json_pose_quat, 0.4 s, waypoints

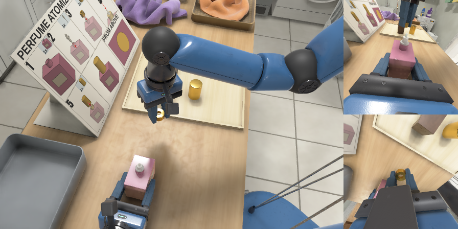R 556 -50 96, 0 0 -100, -70 -71 0, 27. L 551 121 44, 5 -97 -24, -100 -5 0, 56. Base. Camera 423 382 703, 13 -58 -80, -96 -29 5
{"right": {"position": [0.556, -0.050, 0.096], "rotation": [0.000, 0.925, -0.380, 0.001], "gripper": 0.027}, "left": {"position": [0.551, 0.121, 0.044], "rotation": [0.426, 0.571, -0.543, 0.445], "gripper": 0.056}, "base": [0.000, 0.000, 0.000]}

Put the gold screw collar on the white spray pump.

{"right": {"position": [0.555, -0.027, 0.111], "rotation": [0.000, 0.968, -0.251, -0.002], "gripper": 0.023}, "left": {"position": [0.551, 0.121, 0.043], "gripper": 0.050}}
